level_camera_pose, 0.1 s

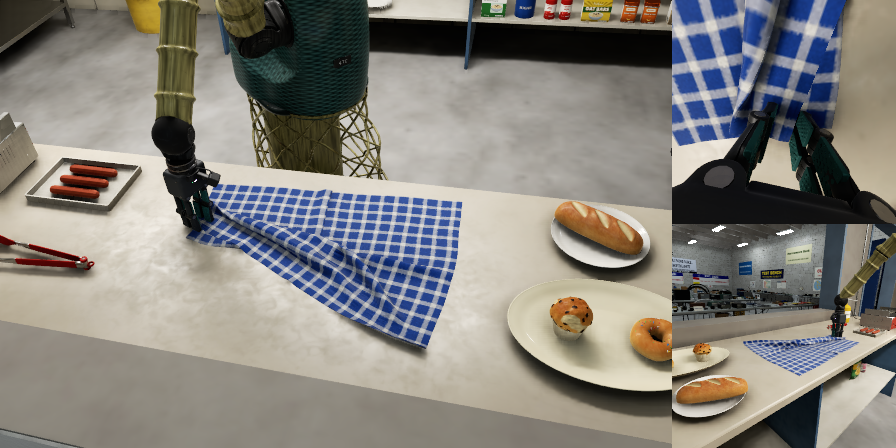R -383 918 1089, 0 100 1, -58 1 -82, 28. Camera 940, -4 66 75, 100 6 0
R404730522500600501442501418028

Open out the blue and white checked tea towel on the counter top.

R405730523500600500442500418018
